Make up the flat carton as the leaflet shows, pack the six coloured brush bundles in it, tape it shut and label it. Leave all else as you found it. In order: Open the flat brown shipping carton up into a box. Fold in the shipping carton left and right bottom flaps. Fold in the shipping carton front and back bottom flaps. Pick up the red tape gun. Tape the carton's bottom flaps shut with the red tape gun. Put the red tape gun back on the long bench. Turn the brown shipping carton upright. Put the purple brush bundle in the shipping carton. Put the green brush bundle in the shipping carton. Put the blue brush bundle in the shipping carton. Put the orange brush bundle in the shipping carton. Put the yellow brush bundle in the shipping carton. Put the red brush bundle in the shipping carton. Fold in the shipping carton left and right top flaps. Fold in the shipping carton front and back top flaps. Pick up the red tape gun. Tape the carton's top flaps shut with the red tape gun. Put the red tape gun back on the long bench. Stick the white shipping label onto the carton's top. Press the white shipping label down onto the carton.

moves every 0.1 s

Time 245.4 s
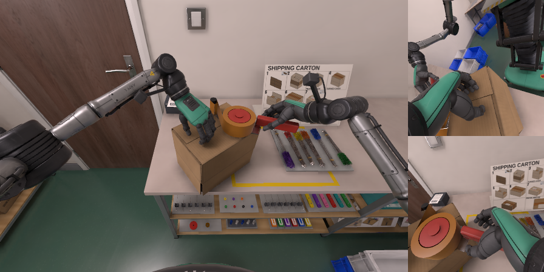C546 R554593359434574506524514596064t515508624i521587625m504587625r487587622l472589609e605582255 L494596344503600506421499562041t515481624i520426625m504424625r487423621l472421609e424558296 E500545

R504503501486495495500t500482499i500517499m500518500r500516500l500512495
R503503501486495495500t500486499i500513499m500514501r500514499l499512494
R501504500487495496500i500508499m500509500l500508496
R500504499487495496500l499506497
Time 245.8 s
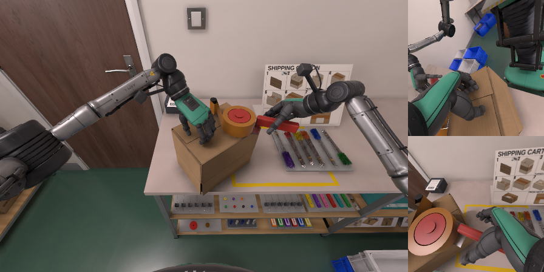C546 R556595358438578487519531593096t515488623i521606624m504606626r487605621l472601604e604578264 L494596344503600506421499562041t515481624i520426625m504424625r487423621l472421609e424558296 E500545

R500504499487495495500
R500504498487495495500
R500505497487495495500
R500505497487496495500
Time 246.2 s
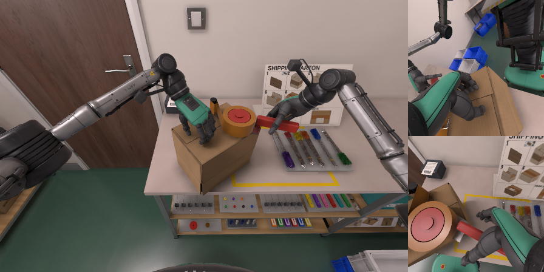C546 R556597356445577468515547587096t515488623i521606624m504607625r487606621l472605602e602574272 L494596344503600506421499562041t515481624i520426625m504424625r487423621l472421609e424558296 E500545

R500504497487496496500
R501504497486495496500
R501504496486495495500
R500504495487495495500
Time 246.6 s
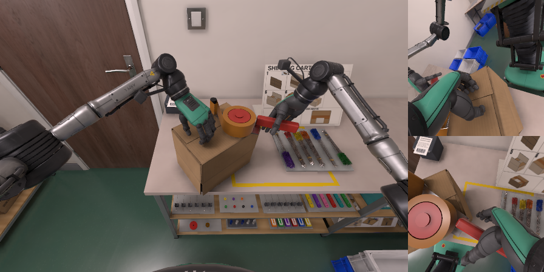C546 R557599354453572450513562577096t515488623i521606624m504607625r487607621l472605602e597571279 L494596344503600506421498562041t515481624i520426625m504424625r487423621l472421609e424558296 E500545

R500504495487495496500
R500504495487495496500e491487515
R501503495487495495500e494484515
R501502494487495495500e495483515
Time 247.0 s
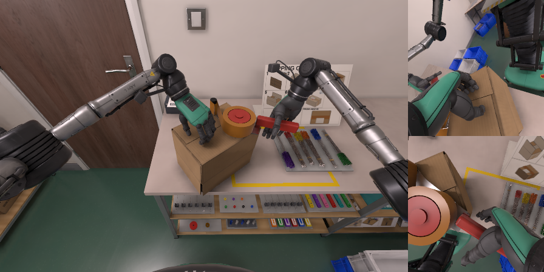C546 R557600351461564434513575565096t515488623i521606624m504607625r487607621l472605602e594566286 L494596344503600506421498562041t515481624i520426625m504424625r487423621l472421609e424558296 E500545

R501502493487495496500e493484514
R501501493487496496500e492484513
R500502492487496495500
R500503492488495496500e489489511
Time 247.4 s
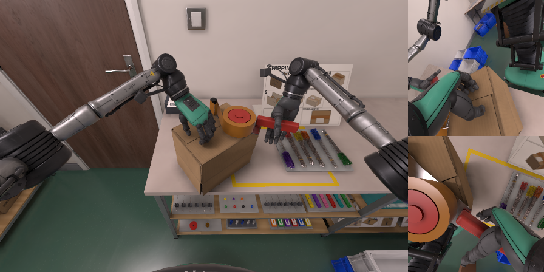C546 R558600347469552420514585550096t515488623i521606624m504607625r487607621l472605602e590560291 L494596344503600506421499562041t515481624i520425625m504424625r487423621l472421609e423558296 E500545

R500501495492497497500
hold
hold
hold
hold
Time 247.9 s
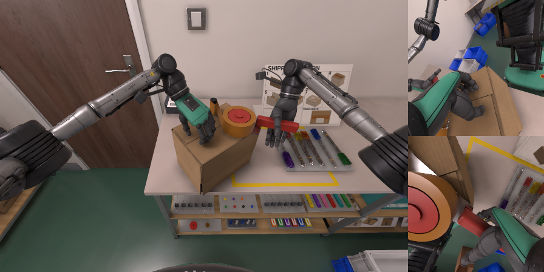C546 R558601345473547416515588544096t515488623i521606624m504607625r487607621l472605602e588558293 L494596344503600506421499562041t515481624i520425625m504424625r487423621l472421609e424558296 E500545

R498500498
R495499496
R494499496
R494499497e504498499
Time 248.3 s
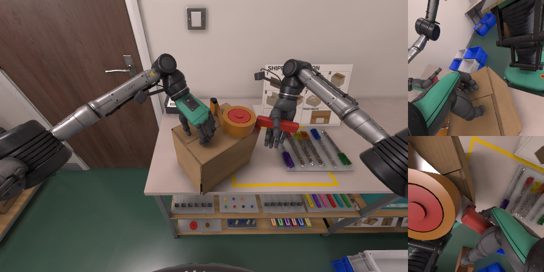C546 R557600344473547416515588545096t515488623i521606624m504607625r487607621l472605602e589558292 L494596344503600506421499562041t515481624i520425625m504424625r487423621l472421609e424558296 E500545

R496500498
hold
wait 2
Rm500486501r500489501l501490505
Ri501488503m500482501r499482503l498487506
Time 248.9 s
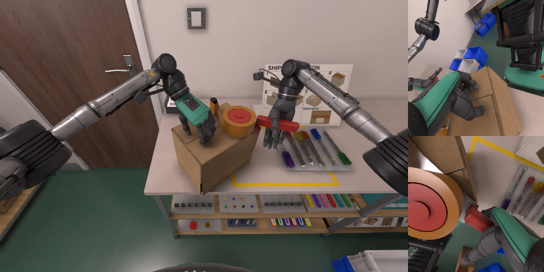C546 R556600344473547416515588545096t515488623i521606624m504604625r487604621l472603603e590558292 L494596344503600506421499562041t515481624i520425625m504424625r487423621l472421609e424558296 E500545

Ri502482505m499484502r497482502l496484507
Ri503481504m499482499r497482501l497483505
Ri501481502m500482498r499482499l498483504
Ri500481501m501483497r501482498l499483502
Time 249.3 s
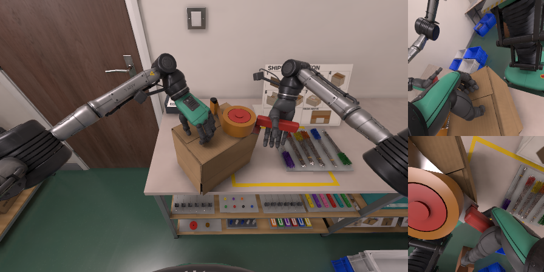C546 R556600344473547416515588544078t515488623i524584629m503579625r484580623l468581611e590558292 L494596344503600506421499562041t515481624i520425625m504424625r487423621l472421609e424558296 E500545

Ri499481499m501483495r502483497l501483501
Ri498482498m501484494r502483495l502484499
Ri498487498m500484493r502484494l503484498
Ri499488497m500485492r502485493l505485497
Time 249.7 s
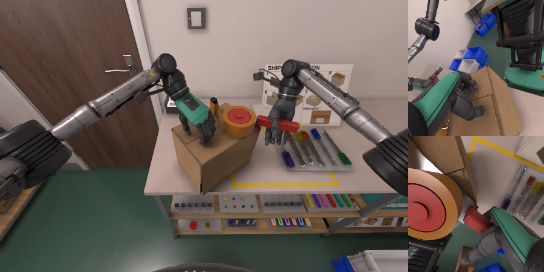C546 R556600344473547416515588544057t515488623i522561628m504559619r487558618l469560611e590558292 L494596344503600506421499562041t515481624i520425625m504424625r487423621l472421609e424558296 E500545

R500499500i500494498m501486491r502486492l507487496
Ri500496498m501487491r502486491l508488495
Ri499496498m500489492r502488490l507488494
R499501499i499495498m500492495r501491492l505492495
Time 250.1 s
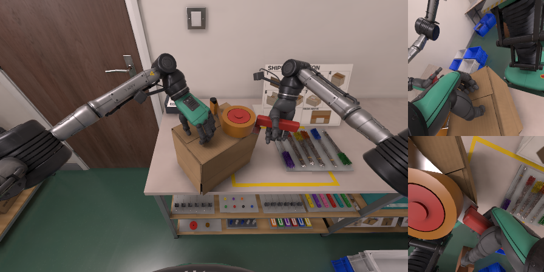C546 R556600344473547416515588544045t516487623i521553625m505542608r490540607l477545606e590558292 L494596344503600506421499562041t515481624i520425625m504424625r487423621l472421609e424558296 E500545

R499502498i499495497r501495494l503497497e503498499
R499502498l501501499
R499502498t500501501i500497498l500502500e504496499
hold
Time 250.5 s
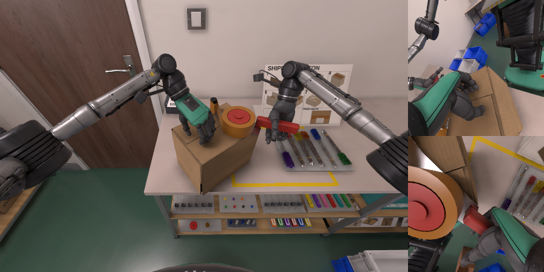C546 R555601343472547416515588545040t515487623i520548622m505537605r490536602l478543603e591557292 L494596344503600506421498562041t515481624i520425625m504424625r487423621l472421609e423558296 E500545

hold
Lt500502500i501498501
Ri500497498
Rm500496493r500496492l501499497
Ri500496496m500491487r501491488l503494495 Li501497501
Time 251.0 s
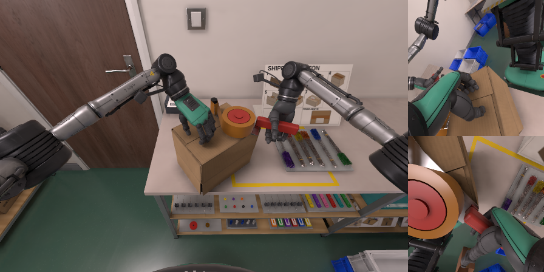C546 R555601343472547416514588545039t515486622i521544620m505537604r491535600l478544603e592557292 L494596344503600506421499562043t515483624i521426625m504424625r487423621l472421609e424558296 E500545

Ri499494495m500491487r501491488
Rm500493488r501493487l502496498 Li501496501
R499501500t500503501i499495495m500497491r501495489l501499499
Ri500496496m500499493r500497491
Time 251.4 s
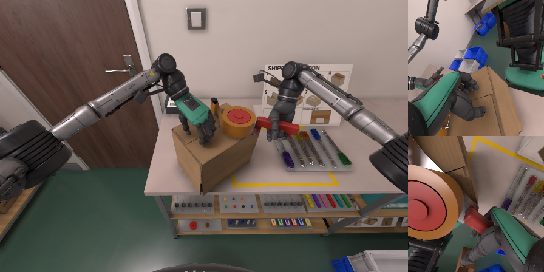C546 R555601343472547416514588545030t516488623i520538615m505527588r492525583l479539600e592557291 L494596344503600506421499562043t515483624i521425625m504424625r487423621l472421609e424558296 E500545

Ri500497496m500501494r500500493
Ri500497496m500501495r500501494 Li501496501
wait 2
Li500496500
Ri499498495m500502495r500502495l501499499
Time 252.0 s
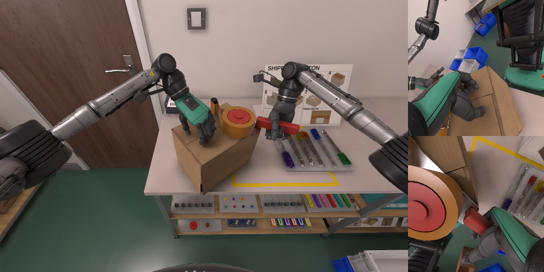C546 R555601343472547416515588545027t515489623i520534609m505528581r492525575l480539599e592557292 L494596344503600506421499562043t515483624i521425626m504424625r487423621l472421609e424558296 E500545

Rl502498498 Li500495500
Rm500502495l502498497
Rt500501501i500499496m500503496l502498497
R500500500500499499500i500499495m500503496
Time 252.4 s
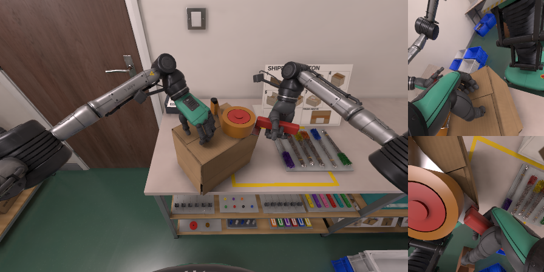C546 R555601343472547416514588545027t516489623i519531603m505531575r492527573l481538597e592557292 L494596344503600506421499562044t515483624i521424625m504424625r487423621l472421609e424558296 E500545

Rt500502500i500499495m500503496l500499499
hold
Ri500499495m500502495
Ri500499495
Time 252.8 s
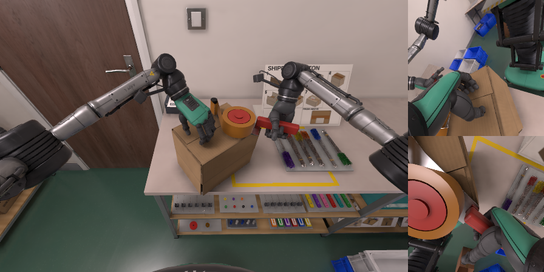C546 R555601342473547416514588545026t516490623i519530597m505532574r492527572l481538596e592557291 L494596344503600506421499562044t515483624i521424625m504424625r487423621l472421609e424558296 E500545

Ri500499495
Ri500500495 Li501496501
Ri500500495l501499499
Rt499499500i500500495
hold
Rt499492498i500500495m500501500r500499500l501500500
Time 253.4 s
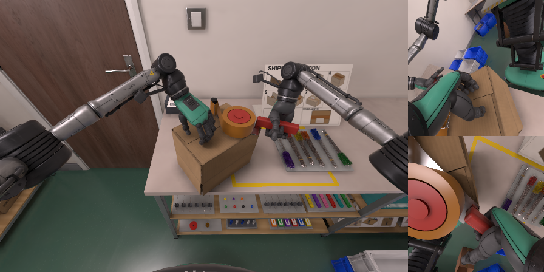C546 R555601342473547416514588545026t515490623i519529588m505532573r492527572l481538596e592557292 L494596344503600506421499562044t515483624i521424625m504424625r487423621l472421609e424558296 E500545

Rt498484493i500501495m500500501r500499500
Rt499480490i500501495m500500499r500501500
Rt502485491i500501496m500500499r500501499
Rt503491494i500501495
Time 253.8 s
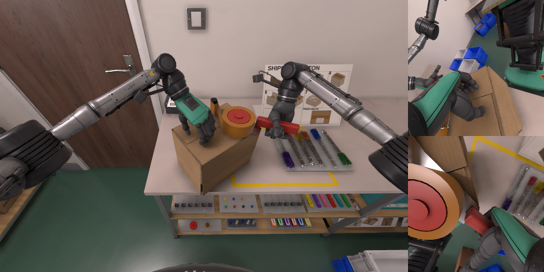C546 R555601342473547416514588545046t514470614i519530582m505532574r492527572l481538596e592557292 L494596344503600506421499562044t515483624i521424626m504424625r487423621l472421609e424558296 E500545

Rt500497498i500502496
Rt497500500i501502496l499500500
Ri501502496
hold
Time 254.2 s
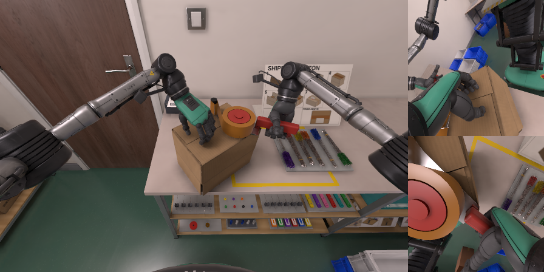C546 R555601342473547416515588545049t513468613i519533576m505532574r492527572l479538597e592557292 L494596344503600506421499562044t515483624i521424626m504424625r487423621l472421609e424558296 E500545

Ri500502496
Rt499499499i500502495
Rl502500500
Rt499499499i500502495
Rt498500500m500503496r499503496l502498496
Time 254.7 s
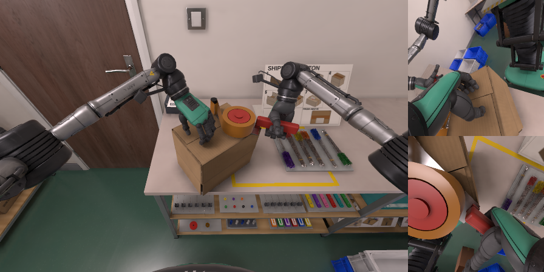C546 R555601342473547416514588545051t512467612i520535572m505532573r492527571l479538597e592557292 L494596344503600506421499562044t515483624i521424626m504424625r487423621l472421609e424558296 E500545

Ri500502495m500503495r499502495l503493492
Ri500502495r499502495l503494493 Li500496500
Ri500503496r500502494l502496497
Rt500501501l501499500
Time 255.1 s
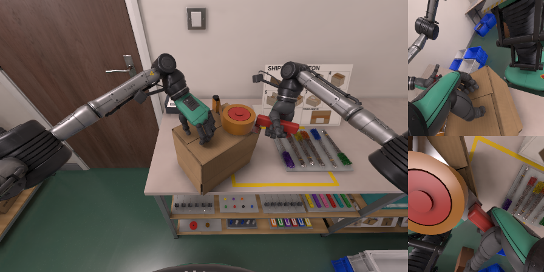C546 R555601342474547416514588545053t510468612i520536568m505534570r491529567l480533591e592557292 L494596344503600506421499562044t515483624i521424625m504424625r487423621l472421609e424558296 E500545

Rt501501501i501504498r500502495
Ri501504498m500500499r500503495
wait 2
Li501497501
Ri500503496
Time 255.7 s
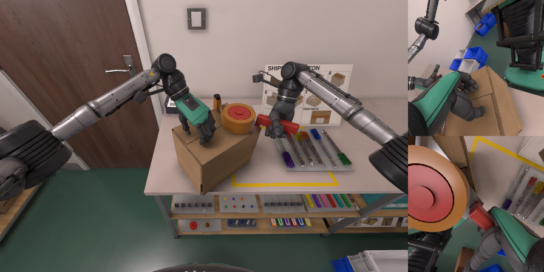C546 R555601342474548416514588545053t511469613i520539567m505534569r492530566l479534592e592557292 L494596344503600506421499562044t515483624i521423625m504424625r487423621l472421609e424558296 E500545

hold
Ri499502495
Ri499502495m500501499
Rm500501498
Rm500502498
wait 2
Ri502504498
Ri502504499
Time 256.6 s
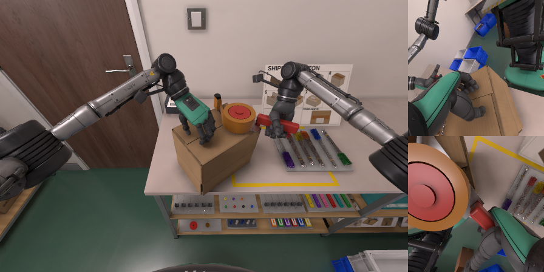C546 R555601342474548416514588546054t511469613i520539566m505536568r492530566l479534592e592557292 L494596344503600506421499562044t515483624i521424626m504424625r487423621l472421609e424558296 E500545

Ri502504499
Ri501504498
Ri500503497
Ri499503496
hold
Rt494504502i500502496
Rt495507504i500502495
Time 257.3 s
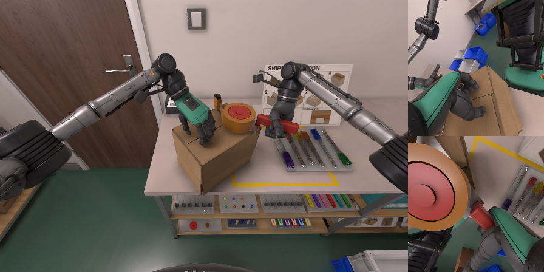C546 R555601342474548416514588546052t509471614i521540566m506536568r492530566l479534592e592557292 L494596344503600506421499562044t515483624i521424626m504424625r487423621l472421609e424558296 E500545

Rt496505503i500502494
Rt501499500i499502494
Rt503493496i499502494
Rt503490495 Li500497500
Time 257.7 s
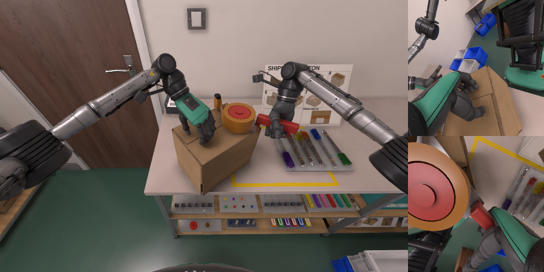C546 R555601342474548416514588546048t509475617i520540565m506536567r492530565l479534592e592557292 L494596344503600506421499562044t515483624i521424626m504424625r487423621l472421609e424558296 E500545

Rt502493496
hold
L500503500
hold
hold
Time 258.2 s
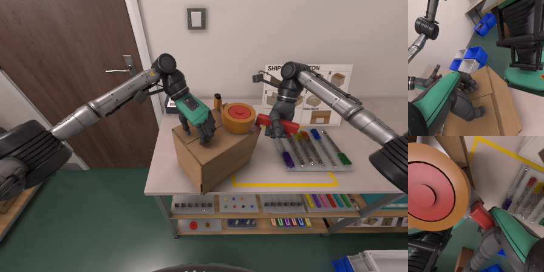C546 R555601342474548416514588546052t511470614i520540565m505536567r492530565l479534592e592557291 L494596344503600506421499562044t515483624i521424625m504424625r487423621l472421609e424558296 E500545

R509488506503497499500e505488502
R517479511508493497500e511476502
R522480516511491496500 Li501498501
R522488517512490496500t498502501i502504498l502499498e508482500
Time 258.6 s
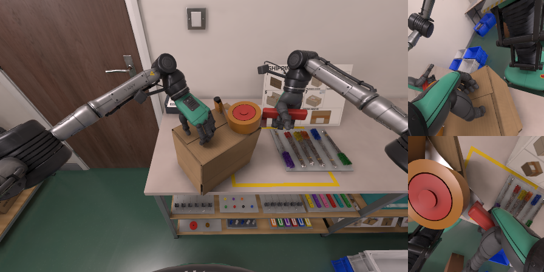C546 R562596347484558420513582557053t511470614i519540565m505536567r491531563l480533591e595550292 L494596344503600507421498562044t515483624i521423625m504424625r487423621l472421609e423558296 E500545

R523494520513490497500i503504498r500502497l502499498
R524496523513490497500
R523498524513489497500i502503496m500501498
R521498524513489497500i501502495m500502498r500502497 Li500498500
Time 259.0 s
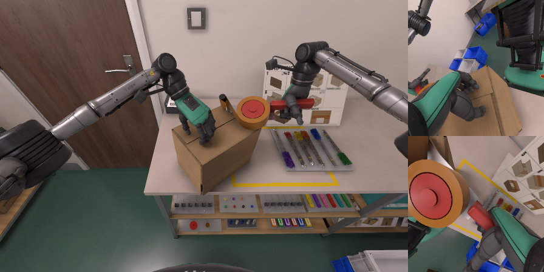C546 R573595357499572430506570571052t509472615i522542566m505537566r492532563l481532590e596546292 L494596344503600507421498562044t515483624i521424626m504424625r487423621l472421609e424558296 E500545

R520499524513489497500i500501493r500502496
R519499524514490497500
R518498525514490496500t499501500i498501498 Li500499500
R518496527514490496500t498502501i498503498
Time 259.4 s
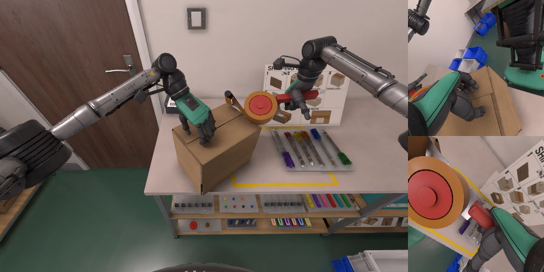C546 R581595368512583445498555583051t508473615i521541565m506538566r492532562l481531589e596544293 L494596344503600507421498562044t515483624i521424625m504424625r487423621l472421609e424558296 E500545

R517497528513489496500t498502501i498504497
R517498529513490496500t498502501i498503497 Lt500499500
R516496530514490497500i499502495
R517496530514489497500i501501493
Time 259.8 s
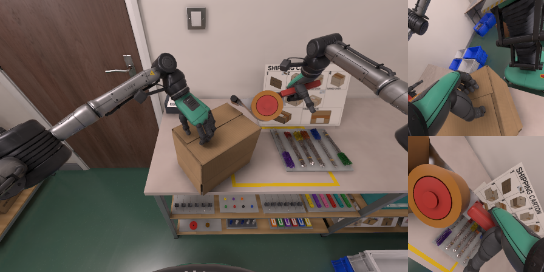C546 R589594380525590464487540591050t506475616i519542567m505538566r492532562l481532589e595543294 L494596344503600507421498562044t515483624i521423625m504424625r487423621l472421609e424558296 E500545

R516496529514489497500
R513497528513489498500
R509497527513489498500
R506498526513489498500
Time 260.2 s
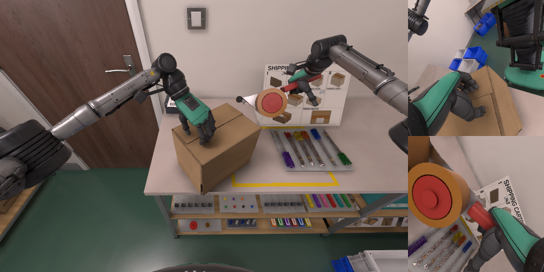C546 R595594393534593485474525593050t506475616i520542566m505538566r492532562l481532589e593543295 L494596344503600507421498562044t515483624i521423625m504424625r487423621l472421609e423558296 E500545

R502498524513490498500
R499497522513490498500
R497496522513489498500 Li500500501
R497496522513489498500 Li500500501
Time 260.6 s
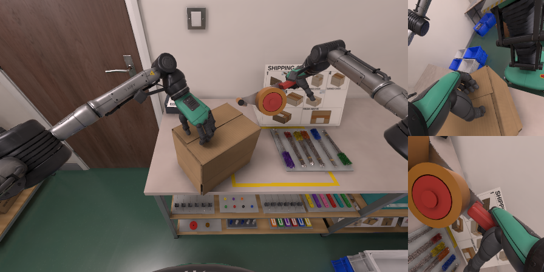C546 R595593403540591507461510592050t506475616i520541566m505538566r492532562l481532589e592545295 L494596344503600507421498562044t515483624i521424626m504424625r487423621l472421609e423558296 E500545

R497495522513489498500 Li499500500
R497493521513489498500 Li500500499
R497492520513489498500
R498493519513489498500
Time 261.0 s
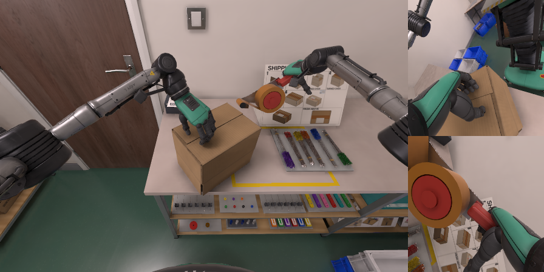C546 R594590413541586530447496585050t506475616i520541566m505538566r492532562l481532589e591546295 L494596344503600507421498562044t515483624i521423625m504424625r487423621l472421609e423558296 E500545

R498494518512489498500
R498495515512489498500
R498496513512489498500
R500498510512490498500 Li500501501
